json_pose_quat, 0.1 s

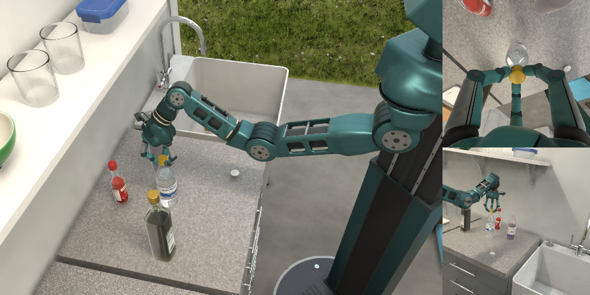R 497 -448 214, 1 -1 -100, -97 25 -1, 24, tips 0 -19 151, 19 11 151, -17 10 150. Camera 798 383 1120, -37 -60 -71, -85 53 -1
{"arm": {"position": [0.497, -0.448, 0.214], "rotation": [0.000, 0.613, -0.790, 0.007], "gripper": 0.024, "thumb": [0.000, -0.019, 0.151], "index": [0.019, 0.011, 0.151], "middle": [-0.017, 0.010, 0.150]}}

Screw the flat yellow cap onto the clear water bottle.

{"arm": {"position": [0.496, -0.447, 0.192], "rotation": [0.002, 0.613, -0.790, 0.000], "gripper": 0.009, "thumb": [0.000, 0.004, 0.137], "index": [-0.012, -0.006, 0.130], "middle": [0.012, -0.007, 0.132]}}
